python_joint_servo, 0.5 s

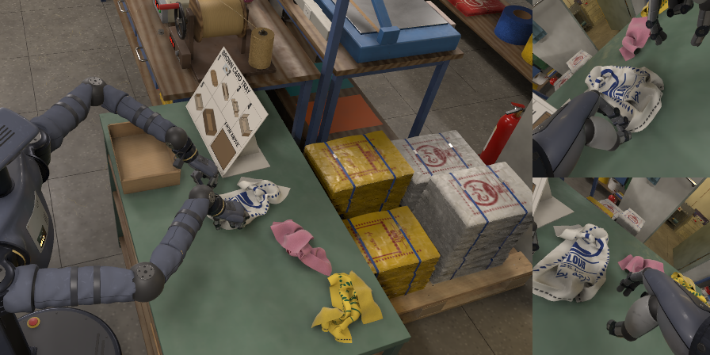R joints 85 0 -89 65 57 -63 57, 635 130 929, -3 8 -100, 96 29 -1, 52, tips 15 14 124, 23 81 125, 6 80 125, -10 40 66, -22 39 60. L joints 81 68 -94 102 70 -44 38, 570 311 885, -3 -14 -99, -99 12 1, 0, tips 16 -34 126, 25 -48 125, 8 -49 126, -10 -43 56, -22 -42 51. Torso joints 660. Base. Camera 481 -947 2270, 16 68 -72, 99 -11 11
right.servo_j([1.476, -0.004, -1.546, 1.142, 0.999, -1.098, 1.000])
right.gripper.move(0.052)
right.move_thumb(0.015, 0.014, 0.124)
right.move_index(0.023, 0.081, 0.125)
right.move_middle(0.006, 0.080, 0.125)
right.move_ring(-0.010, 0.040, 0.066)
right.move_little(-0.022, 0.039, 0.060)
left.servo_j([1.418, 1.182, -1.634, 1.775, 1.217, -0.770, 0.664])
left.gripper.move(0.000)
left.move_thumb(0.016, -0.034, 0.126)
left.move_index(0.025, -0.048, 0.125)
left.move_middle(0.008, -0.049, 0.126)
left.move_ring(-0.010, -0.043, 0.056)
left.move_little(-0.022, -0.042, 0.051)
torso.move(0.660)
base.move(0.000, 0.000, 0.000)

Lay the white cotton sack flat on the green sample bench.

right.servo_j([1.453, -0.116, -1.563, 0.989, 0.981, -1.055, 1.029])
right.move_thumb(0.015, 0.013, 0.124)
right.move_middle(0.006, 0.081, 0.125)
right.move_ring(-0.010, 0.040, 0.067)
right.move_little(-0.021, 0.039, 0.060)
left.servo_j([1.412, 1.209, -1.624, 1.726, 1.432, -0.716, 0.391])
left.move_thumb(0.018, -0.063, 0.114)
left.move_index(0.020, -0.036, 0.120)
left.move_middle(0.005, -0.037, 0.119)
left.move_ring(-0.011, -0.043, 0.056)
left.move_little(-0.021, -0.041, 0.052)
